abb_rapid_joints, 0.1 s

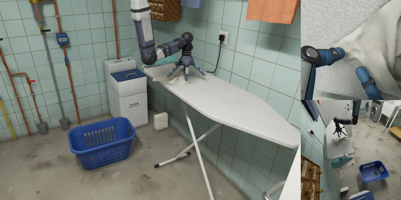R joints 9 1 113 0 -112 -61, 298 -49 920, 3 -1 -100, 62 78 1, 30, tips 0 -23 147, 114 0 130, 0 23 147, -114 0 129. Torso joints 667. Base. Camera -684 -971 1466, 53 71 -47, 79 -61 -2
MoveAbsJ [9.4,0.5,113.3,-0.2,-112.3,-60.5], vmax, fine, tool0;
g_MoveTo 30.1;
Set_thumb [0.0,-23.5,146.7];
Set_index [113.6,-0.1,130.1];
Set_middle [-0.3,22.7,146.6];
Set_ring [-114.2,0.0,129.3];
Set_torso [666.6];
Set_base [0.0,0.0,0.0];

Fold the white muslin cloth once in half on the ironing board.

MoveAbsJ [9.6,0.9,111.7,0.3,-111.6,-58.7], vmax, fine, tool0;
g_MoveTo 30.6;
Set_index [115.1,-0.1,129.5];
Set_middle [-0.3,23.6,147.1];
Set_ring [-114.2,0.0,129.4];
Set_base [0.0,-0.1,0.0];
